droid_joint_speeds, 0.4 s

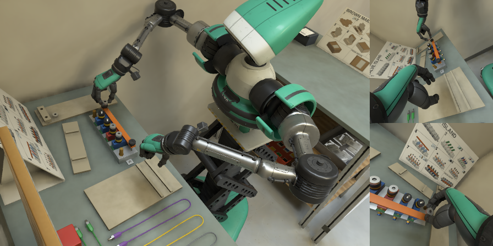R joints 114 78 -112 125 59 -62 59, 479 -279 969, 0 0 -100, 100 -6 0, 15, tips 15 31 125, 24 60 125, 6 63 126, -10 43 56, -22 42 51. L joints 116 57 -109 114 114 -48 -25, 446 92 1013, 1 -1 -100, -28 96 -1, 34, tips 15 -23 124, 23 -71 125, 6 -71 125, -10 -40 66, -21 -39 60. Torso joints 264. Base. Camera 800 638 1801, -46 -57 -68, -85 50 16

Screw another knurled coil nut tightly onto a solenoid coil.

[0.07, -0.49, -0.06, -0.11, 0.02, 0.02, 0.26, 1.00, -0.001, -0.007, 0.004, 0.002, 0.003, 0.002, 0.000, 0.000, 0.000, 0.000, 0.000, 0.000, 0.000, 0.000, 0.000, 0.03, 0.00, 0.01, 0.02, 0.00, -0.01, 0.03, 0.65, 0.000, 0.000, 0.000, 0.000, 0.000, 0.000, 0.000, 0.000, 0.000, 0.000, 0.000, 0.000, 0.000, 0.000, 0.000, -0.007, 0.000, 0.000, 0.000]
